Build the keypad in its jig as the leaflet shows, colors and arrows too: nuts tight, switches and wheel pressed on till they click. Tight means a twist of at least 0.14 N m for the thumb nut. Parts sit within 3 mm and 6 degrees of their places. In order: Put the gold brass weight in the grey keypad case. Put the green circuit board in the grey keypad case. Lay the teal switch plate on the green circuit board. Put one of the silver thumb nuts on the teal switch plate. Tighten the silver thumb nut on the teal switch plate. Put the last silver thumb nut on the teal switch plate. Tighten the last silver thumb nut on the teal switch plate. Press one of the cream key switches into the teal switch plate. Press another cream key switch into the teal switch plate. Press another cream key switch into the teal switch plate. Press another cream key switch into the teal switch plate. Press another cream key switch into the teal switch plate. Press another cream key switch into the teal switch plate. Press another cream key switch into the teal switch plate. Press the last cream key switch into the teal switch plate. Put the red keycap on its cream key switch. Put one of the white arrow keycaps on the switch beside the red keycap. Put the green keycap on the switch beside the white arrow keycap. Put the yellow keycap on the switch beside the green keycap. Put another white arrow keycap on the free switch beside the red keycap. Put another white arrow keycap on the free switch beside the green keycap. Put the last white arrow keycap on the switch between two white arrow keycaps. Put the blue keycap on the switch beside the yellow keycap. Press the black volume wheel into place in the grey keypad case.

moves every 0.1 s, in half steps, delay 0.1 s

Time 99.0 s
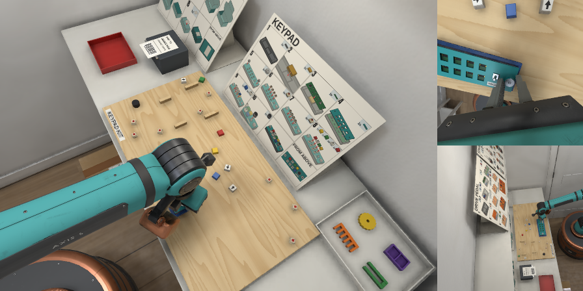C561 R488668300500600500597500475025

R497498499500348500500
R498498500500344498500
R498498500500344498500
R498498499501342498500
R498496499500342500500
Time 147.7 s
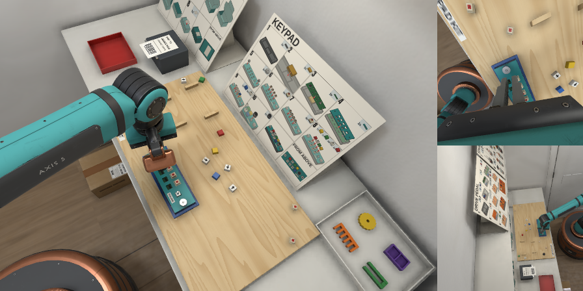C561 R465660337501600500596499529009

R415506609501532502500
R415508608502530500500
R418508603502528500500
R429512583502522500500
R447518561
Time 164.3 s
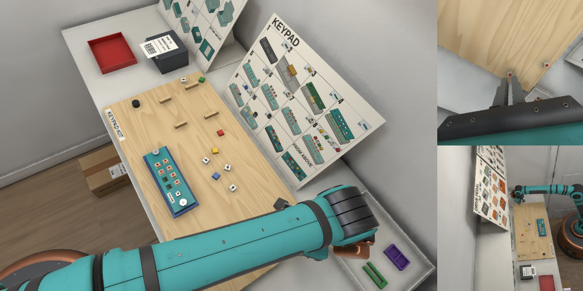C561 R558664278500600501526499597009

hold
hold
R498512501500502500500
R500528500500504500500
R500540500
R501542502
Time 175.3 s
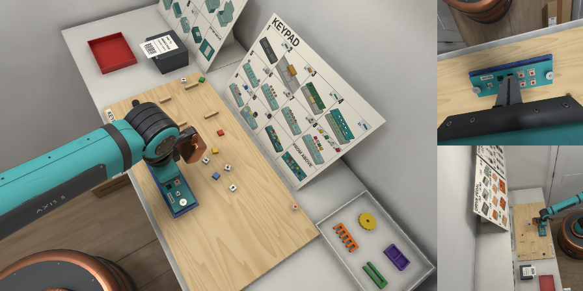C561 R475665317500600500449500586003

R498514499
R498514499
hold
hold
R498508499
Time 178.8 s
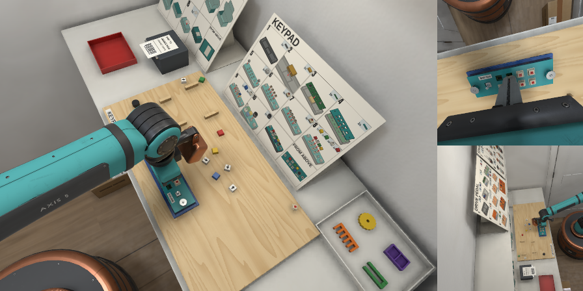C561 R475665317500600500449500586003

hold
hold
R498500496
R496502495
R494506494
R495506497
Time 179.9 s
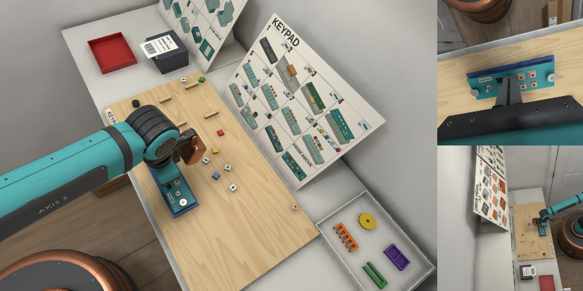C561 R474667317500600500449500586003

hold
R498500499
R498496499
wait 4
R499496497501500498515
R498496499501500498507
R500496500
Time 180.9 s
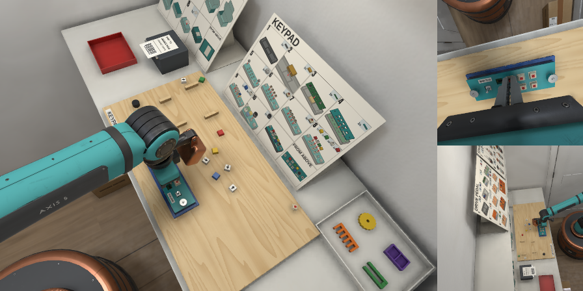C561 R474667317500600500449500586016

R500488500500500500500
R507478497500498500500
R530466492500482500500
R562462491500462500500
R597466485500436500500
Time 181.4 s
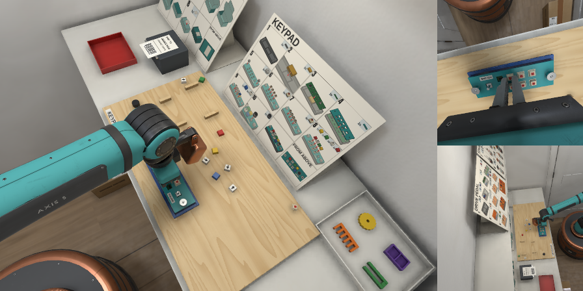C561 R476664316500600500445500584009

R621476480500418500500
R636482475500402500500
R641488474500392500500
R643492472499386498500
R644496469499380498500
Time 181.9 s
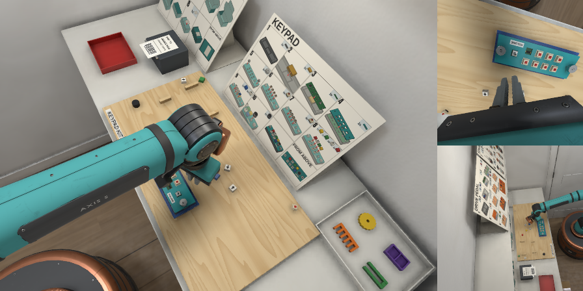C561 R503660313499600500406499533009

R643500467499378498500
R640502467500376500500
R640502469500378500500
R640502471500378498500
R640502476501382498500
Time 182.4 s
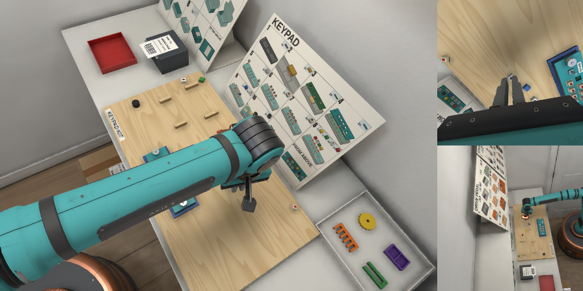C561 R527660307499600500408499462009

R640504478499386497500
R639504476498394499500
R633506475499404499500
R612510476499426498500
R581516482499448498500
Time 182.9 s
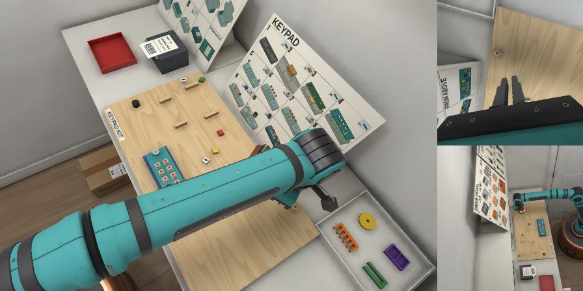C561 R554661303500600500456500410009

R549512487
R523508494
hold
hold
hold
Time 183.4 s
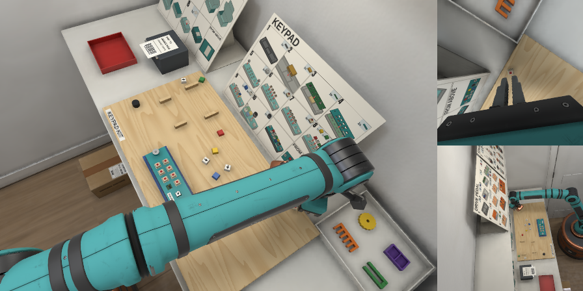C561 R563664301500600500472500404009

hold
hold
hold
R497496503
hold
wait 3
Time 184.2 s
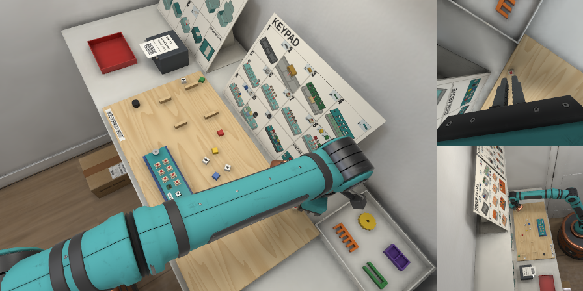C561 R562664301500600500471500404009

R497514497500504500500
R496530495500506500500
R496544495500506500500
R499544498
R500532500
hold
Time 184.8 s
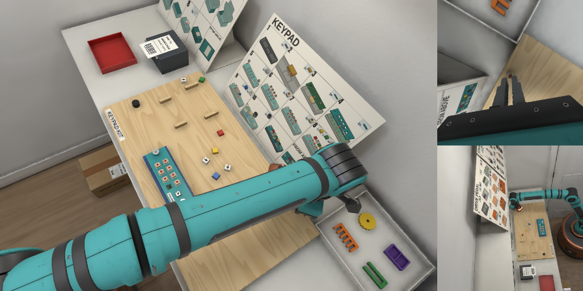C561 R562671301500600500469500405009

hold
hold
hold
R498498501500500500491
hold
hold
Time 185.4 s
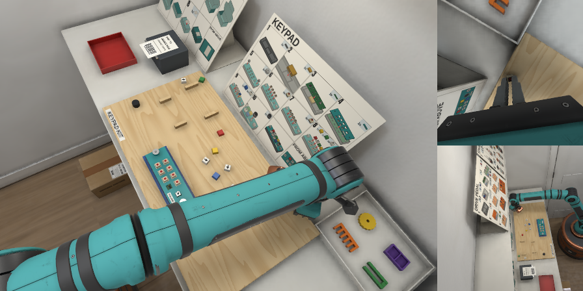C561 R563672301500600500469500405003

hold
R496494501
R496486501
R490466501500504500500
R480442502500508500500
R452430507500516500500
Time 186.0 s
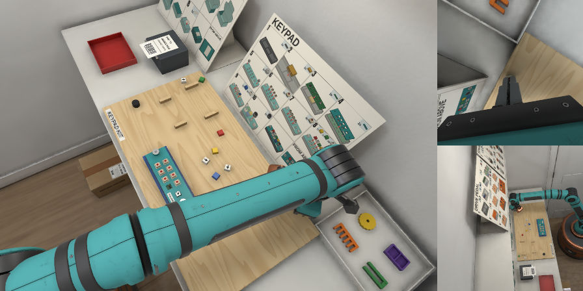C561 R562668301500600500467500406003

R416428514500522500500
R383442517500528500500
R362460517500530500500
R352478518500534500500
R349488519500536500500
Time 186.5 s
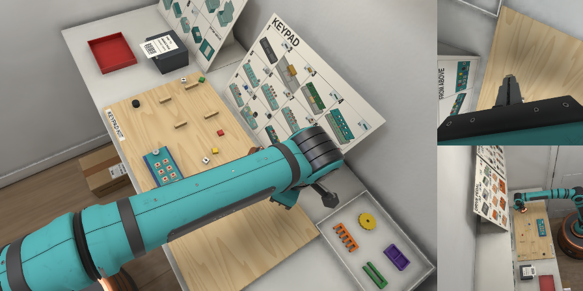C561 R542658304500600499451500413003

R346492519501538502500
R343494517501538502500
R342496514501538502500
R343498515501538502500
R343496516501536502500
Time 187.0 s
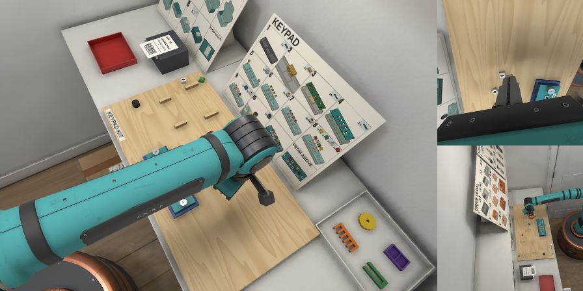C561 R512658307500600499431500428003

R343494517501536501500
R345496518500534500500
R350502518500532500500
R372516516502526501500
R407532512502518501500
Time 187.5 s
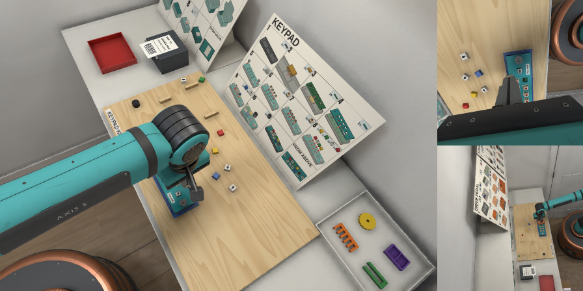C561 R484658311501600499417500445003

R445536507502512501500
hold
R488512500
hold
hold
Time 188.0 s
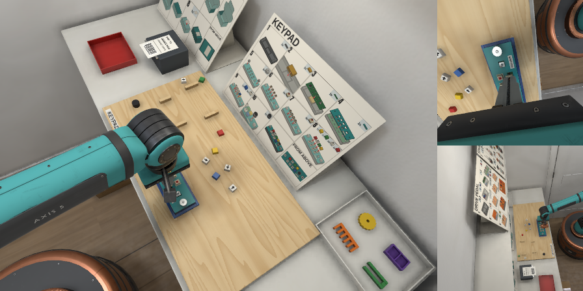C561 R477663312500600500414500449003

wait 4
R501498498
hold
hold
R499506497
R499514497
R499520497
R498520499
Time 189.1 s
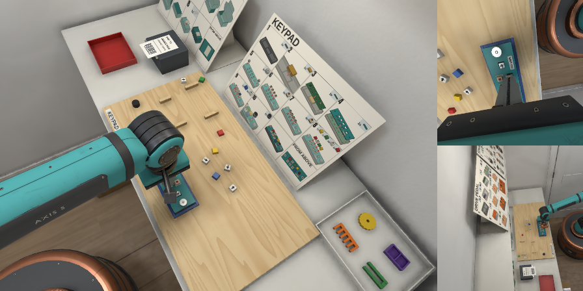C561 R477665312500600500414500449003

R498518499
R498514499
R498512499
R498506499
R499500497
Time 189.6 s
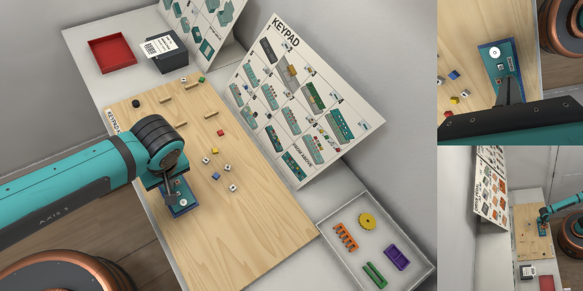C561 R477667312500600500414500449003

R499496497
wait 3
R499496497500498500514
R499496497500498500507
hold
hold
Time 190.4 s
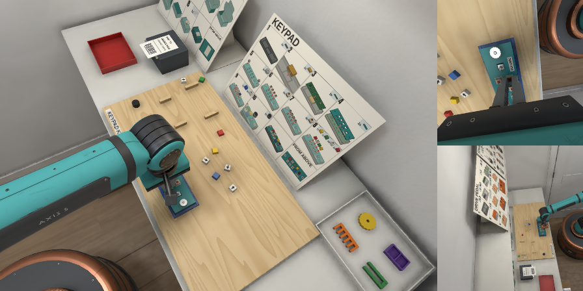C561 R477667312500600500414500449009

R498490499
R500476500
R511462513500502500500
R529456536
R553460567500504500500
R570474593500506500500
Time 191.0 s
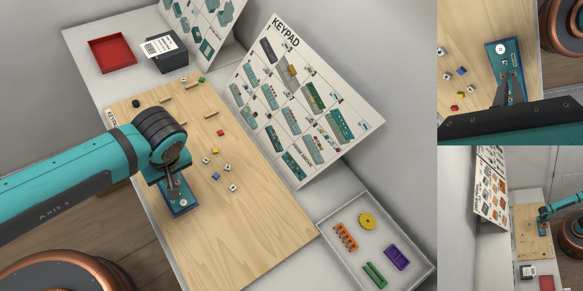C561 R480661316500600500414500449009

R582484609500508500519
R588490619500508500500
R592494621501508498500
R593496625501508498500
R592502624501506498500
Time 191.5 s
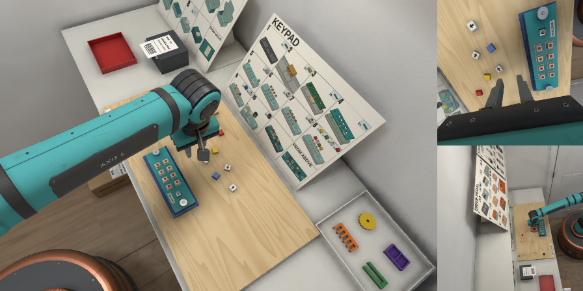C561 R499659341500600500411500454028

R590512622500506500500
R577526604500506500500
R556540575
R533540545
R516526521
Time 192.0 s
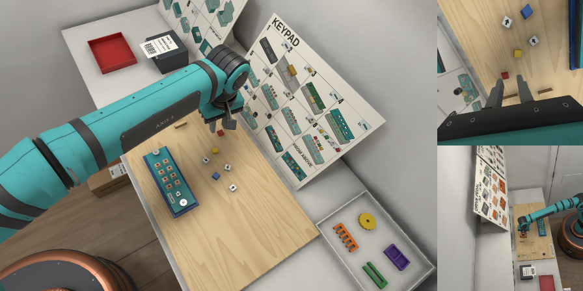C561 R511664357499600499410499457028

hold
hold
hold
hold
R501514498
R503530499
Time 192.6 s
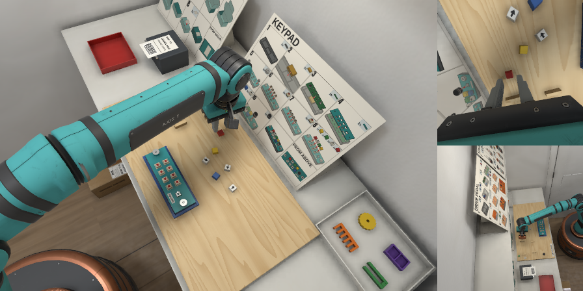C561 R512666358500600500410500457028

R504542500
R502544501
R500530500
hold
hold
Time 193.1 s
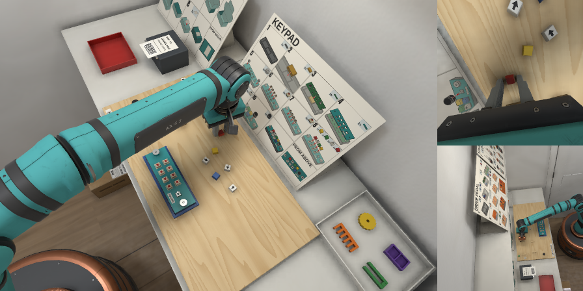C561 R513674359500600499410500457028

R499500497
hold
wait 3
R501498498500500500472
hold
hold
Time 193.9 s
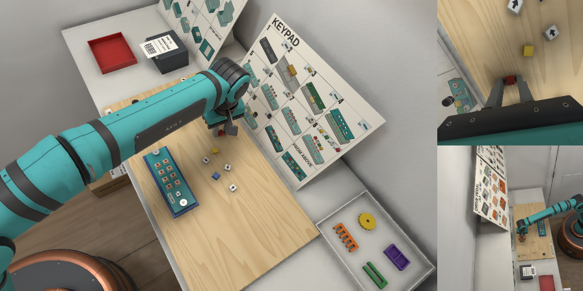C561 R513674359500600499410500457017

hold
R499492497
R500486496
R495468493
R488444488
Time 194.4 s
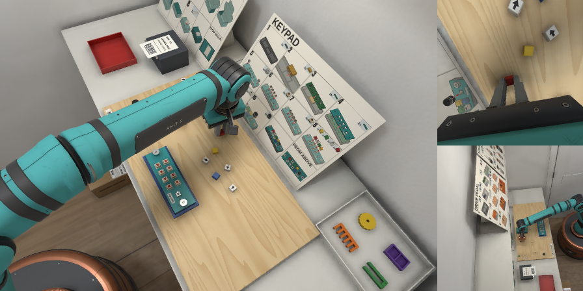C561 R512672358500600499410500457017

R470428475503498499500
R442422459502496501500
R415434441500494500500
R399456428500492500500
R390478421500492500500
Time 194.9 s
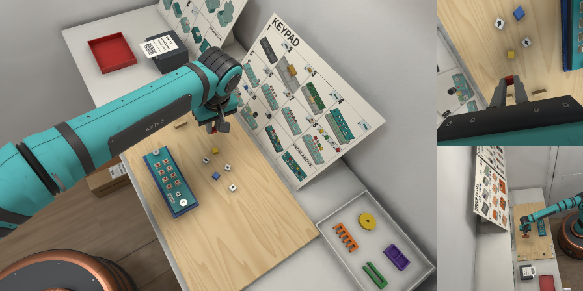C561 R502661351500600500411500455017

R387492417500492500500
R386500417500492500500
R384506417
R396512424499494502500
R417516439
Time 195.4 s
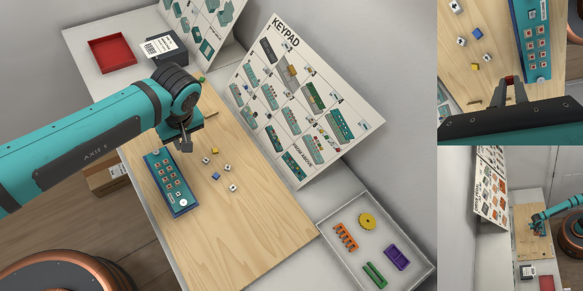C561 R480661336501600500413501450017

R445518459
R469512477
hold
R494500494
hold
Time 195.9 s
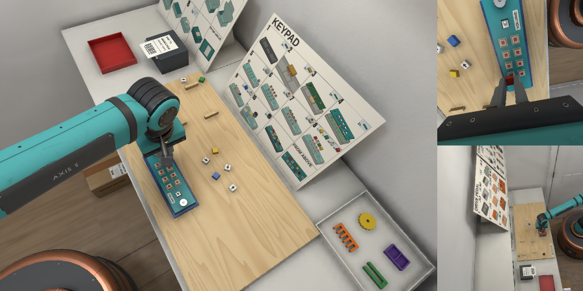C561 R474663331500600500414500450017

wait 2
R499504497
R498510496
R498512496
R497512498
hold
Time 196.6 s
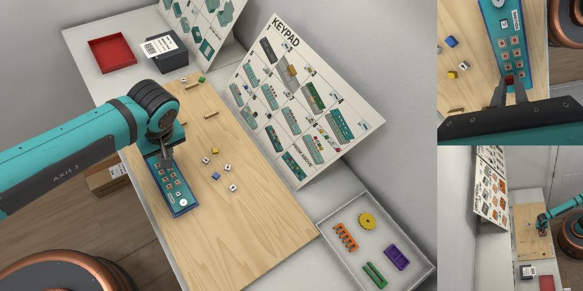C561 R473665330500600500414500450017

hold
hold
hold
R499500495
R498500492
R499500490
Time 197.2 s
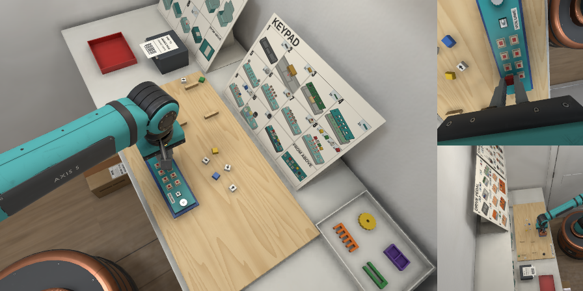C561 R473666330500600500414500450017

hold
hold
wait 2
R499498502
R498500503
hold
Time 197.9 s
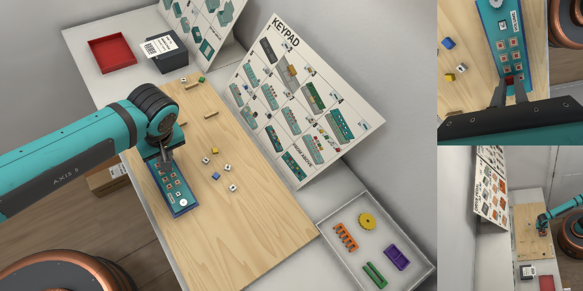C561 R473666330500600500414500450017

hold
hold
hold
R498498499500500500515
R498498499500500500505
hold
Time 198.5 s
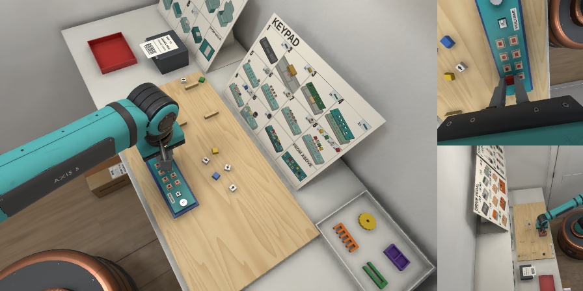C561 R473666330500600500414500450022

hold
R501490498
R501478498
R503466515
R505458547501504498500
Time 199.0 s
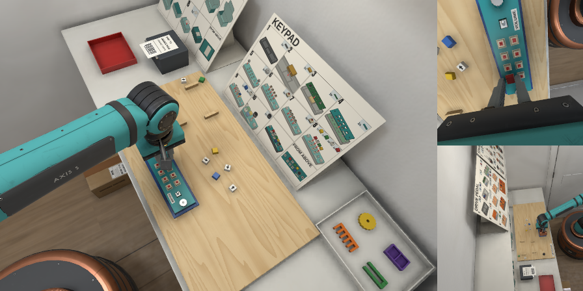C561 R473664331500600500414500450022

R509462584501508498500
R511474615500512500500
R513486634500516500506
R516494646500518500500
R515496650502520501500
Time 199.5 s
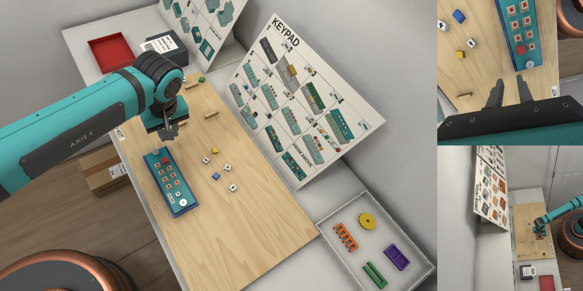C561 R476660354500600499409500458028

R512498648502520501500
R513498649502520501500
R514496651502520501500
R516496652503520499500
R515496652503520499500
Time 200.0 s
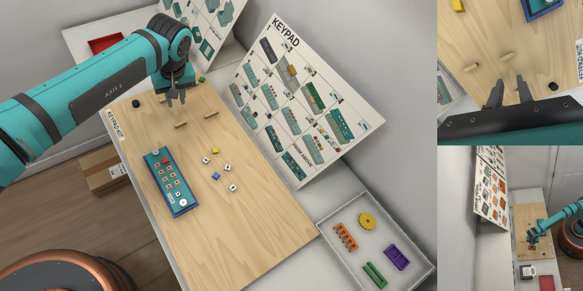C561 R479659381500600500405500469028

R514502650501518498500
R510514647500516500500
R509528627500514500500
R505540594502510500500
R503536556
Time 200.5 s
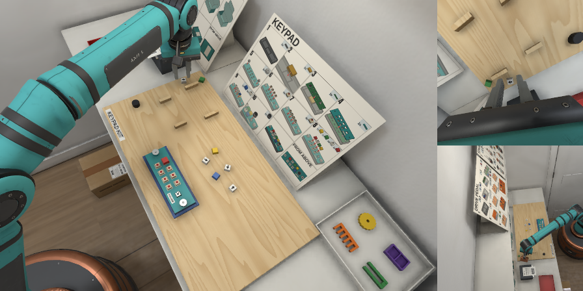C561 R481664409500600499402500480028

R501524525502504500500
hold
hold
R500498500
hold
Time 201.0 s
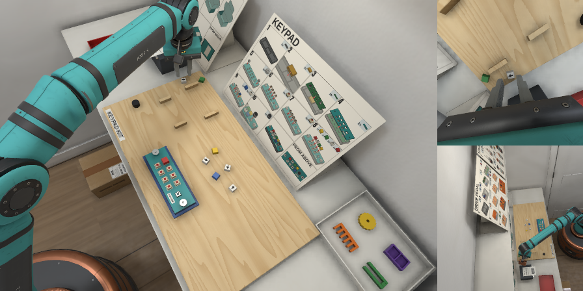C561 R481666411500600500402500481028

hold
R499510496
R499524494
R499538494
R499542496
R498532498
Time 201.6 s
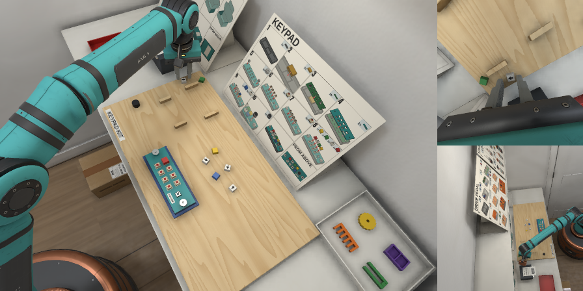C561 R481672410500600500402500481028

R500518498
hold
hold
hold
hold
R498496498500500500472
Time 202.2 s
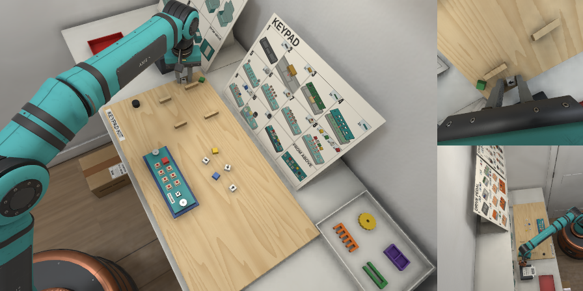C561 R481674410500600500402500481028

hold
hold
hold
R501486496
R501466496
R502442482500498500500
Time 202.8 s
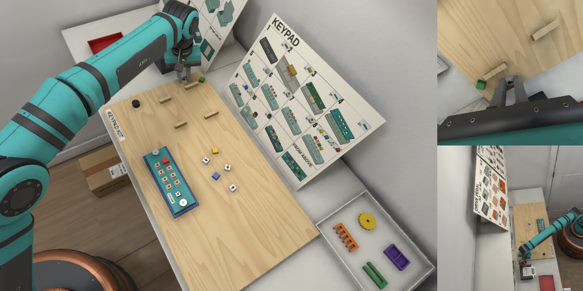C561 R481673410500600500402500481017

R498424459500496500500
R496426430500492498500
R492442400500488500500
R490462377500486500500
R489478362500484500500
